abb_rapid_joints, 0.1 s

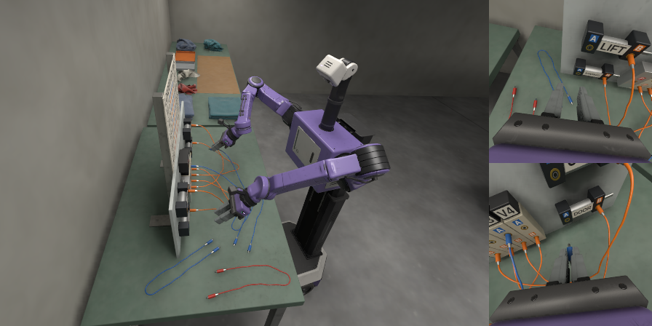R joints 124 63 54 134 24 98 71, 497 -274 151, 61 -31 -73, -45 -89 0, 11. L joints 154 30 17 116 -105 -21 -95, 604 212 203, 73 -15 -67, -20 -98 0, 28. Torso joints 742. Base. Camera 771 781 954, -31 -71 -64, -94 33 8
T_ROB_R: MoveAbsJ [124.2,63.0,53.8,133.9,23.8,97.7,71.2], vmax, fine, tool0;
T_ROB_R: g_MoveTo 10.5;
T_ROB_L: MoveAbsJ [154.0,30.0,17.2,115.7,-104.5,-20.8,-95.1], vmax, fine, tool0;
T_ROB_L: g_MoveTo 28.4;
Set_torso [742.4];
Set_base [0.0,0.0,0.0];

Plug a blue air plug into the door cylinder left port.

T_ROB_R: MoveAbsJ [123.7,72.7,50.5,134.9,19.1,85.8,64.7], vmax, fine, tool0;
T_ROB_R: g_MoveTo 0.4;
Set_base [0.1,0.0,0.0];
